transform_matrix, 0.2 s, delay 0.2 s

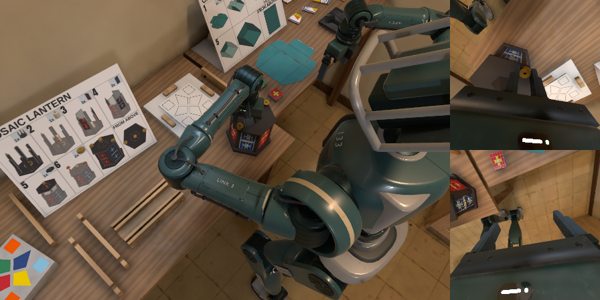R 343 -293 233, 0 0 -100, 0 -100 0, 110. L 409 51 152, 0 2 -100, 77 64 1, 22. Base. Camera 18 544 1039, 34 -38 -86, -67 -74 6
right matrix: 1.000 0.000 0.000 0.343 0.000 -1.000 0.000 -0.293 0.000 0.000 -1.000 0.233; gripper: 0.110
left matrix: -0.641 0.768 0.005 0.409 0.768 0.641 0.016 0.051 0.009 0.014 -1.000 0.152; gripper: 0.022
base: 0.000 0.000 0.000

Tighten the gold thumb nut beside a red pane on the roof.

left gripper: 0.035
